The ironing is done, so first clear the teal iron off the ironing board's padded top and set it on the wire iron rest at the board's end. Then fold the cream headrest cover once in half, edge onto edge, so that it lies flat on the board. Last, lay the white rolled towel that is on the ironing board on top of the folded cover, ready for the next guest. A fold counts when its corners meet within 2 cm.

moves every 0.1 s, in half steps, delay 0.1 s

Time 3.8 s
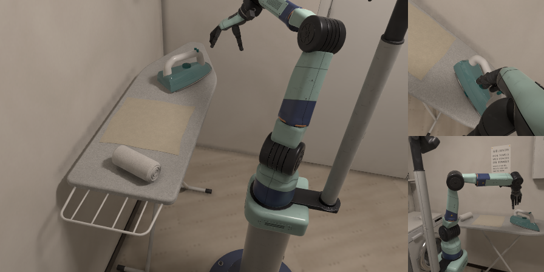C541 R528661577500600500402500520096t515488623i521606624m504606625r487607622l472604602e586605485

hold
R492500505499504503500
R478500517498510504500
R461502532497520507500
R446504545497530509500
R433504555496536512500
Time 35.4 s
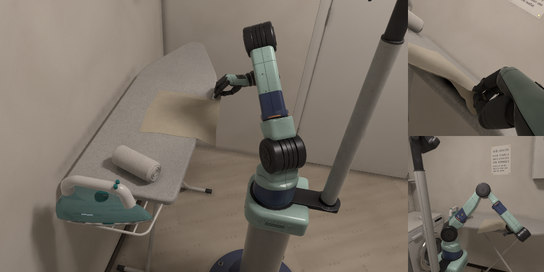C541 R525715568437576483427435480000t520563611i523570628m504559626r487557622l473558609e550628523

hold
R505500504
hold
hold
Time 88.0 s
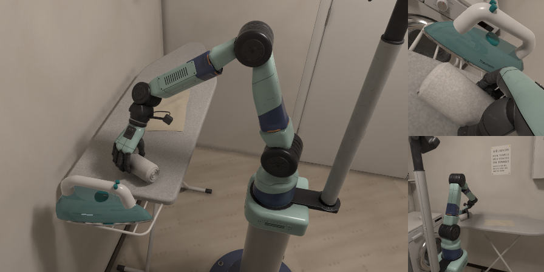C541 R449711459500600500449500414050t517511626i521577625m504577624r487576621l473580609e539607473

R506422524500508500500t500537489i499476494m501486497r500492499l500494500
R514424558500520500500t501539486i499471492m500480496l500487500
R523436590500532500500t500529491i500476495m500485499l499488500
R529458619500540500500t499520495i500482497m500490500r500498500
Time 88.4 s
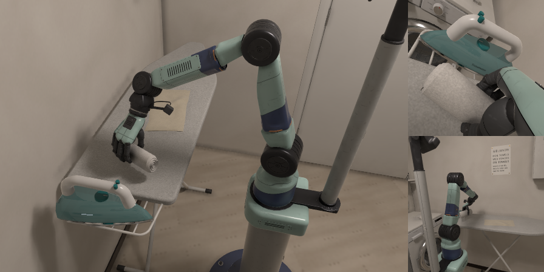C541 R450702462500600500446500416038t516518625i521571625m504571624r488572621l473573609e544605471

R534478633500546500500t499511498i500489498m500494500l500496500
R535490639500548500500t499507498i499492498m500496499l501500500
R536496644500548500500t499504499i500494499m500498499l501500500
R536498644502548499500t499503500i500496500
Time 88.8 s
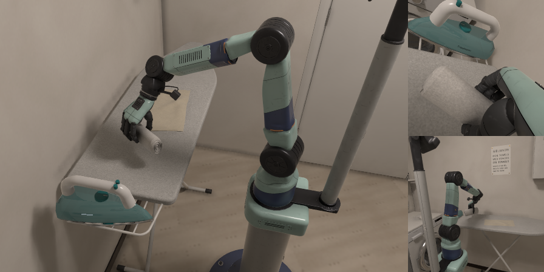C541 R454697480500600500429500429037t514516624i521567625m504567625r488570621l472565610e551603470

R536498644501550497500t500502500i500498500m500499500r500501501l500499500
R536498644502550499500t501502500l499500500
R536498644500550500500t501502500i500498499m500499500
R536498644500548500500t501502500i500498499
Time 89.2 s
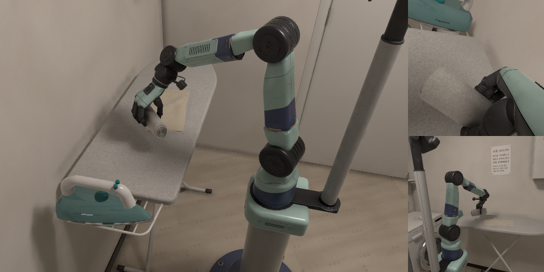C541 R459696501500600500414500449041t514512624i521568626m504568626r488571622l473566610e553603472

R536498644500548500500t500502500i500499499r500499500l500499500
R536498644502550499500t500502500i500499500
R535498642502550499500
R535498639502548499500
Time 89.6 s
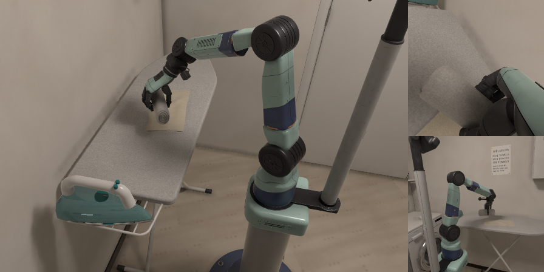C541 R464696523500600500404500472044t515509624i521569625m504568626r488570622l472566610e552604475

R533502631500544500500
R528514610500538500500
R522528586500530500500
R515536552
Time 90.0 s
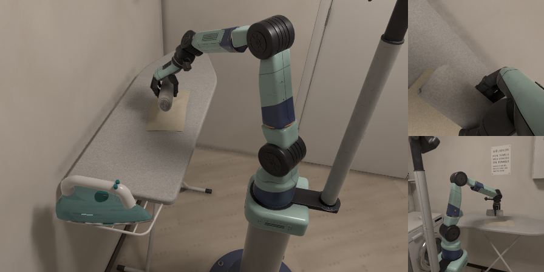C541 R468696543500600500400500496046t515508624i521569626m504569626r488570622l472565610e549605480

R508534528
R505524511i500497499
Rt499506500m500497499
R500506500i500496499m500496498
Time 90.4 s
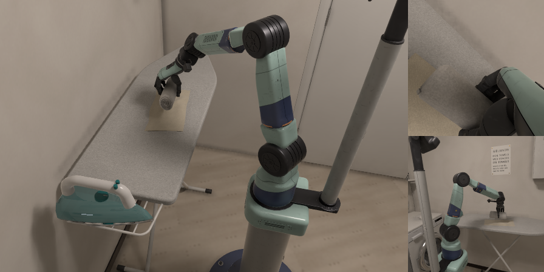C541 R470701549500600499400500504046t515508624i521569626m504569626r488570622l472565610e547607483

Rt499509500i500495499m500494498
Rt500510500i500494499r500498499l500499500
Rt500512500
R500502500
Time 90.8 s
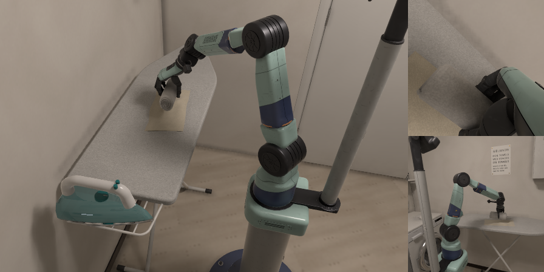C541 R470702549500600500400500504046t515508624i521568625m504568625r488570622l472565610e547607483

R500512500t499510500m501497499r500499500l501499500
R500524500t499508500i500496499m501498499r500500501
R500534500t499507500i500497499
R500538500t499506500
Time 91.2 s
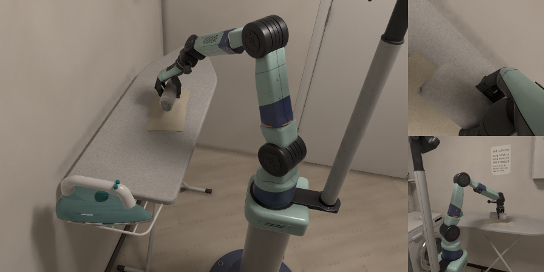C541 R470703549500600500400500504045t515509624i521568626m504568626r487570622l472565610e547607484

R500536500i499498500r500498499
R500532500t499507500i499497500m500495499
R500526500t499509499i500495499m500494498
R500522500t499508500i500495499m500497499r500499500
